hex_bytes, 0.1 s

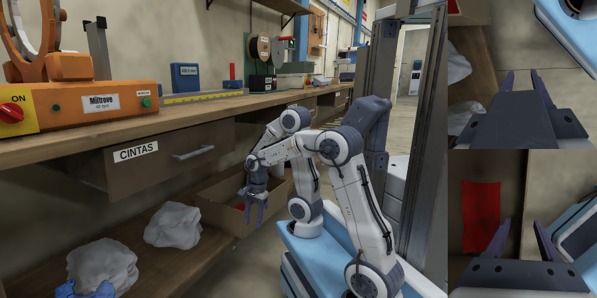R 159 596 1151, 20 95 24, 77 0 -63, 50. L 89 519 856, -7 100 5, 81 9 -57, 36. Camera 707, -1 26 96, 100 3 0

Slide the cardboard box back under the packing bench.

8008008008008008005FE8008008008008008008BC
